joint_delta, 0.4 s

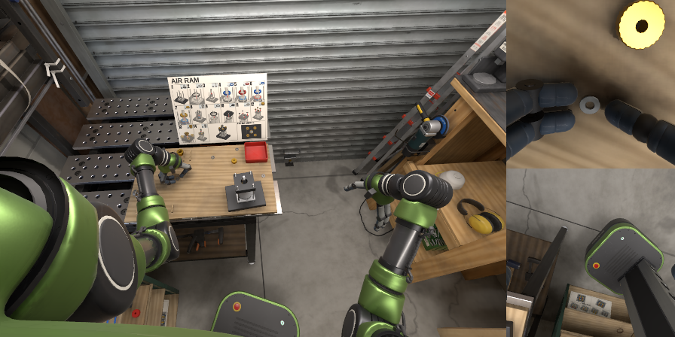R joints 8 5 120 31 -97 139, 501 -224 181, 0 0 -100, -71 -70 0, 126, tips 0 -75 146, 12 74 147, -12 74 147. L joints 40 16 77 40 -90 95, 501 479 13, 0 0 -100, 69 -72 0, 20, tips 0 19 129, 12 -18 130, -12 -18 131. Torso joints 816. Base. Camera 102 22 859, 53 16 -83, 29 -96 0

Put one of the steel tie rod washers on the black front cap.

Ri500500500m500500500 L499497504500500501489t500495500i500506500m500506499 B500500500
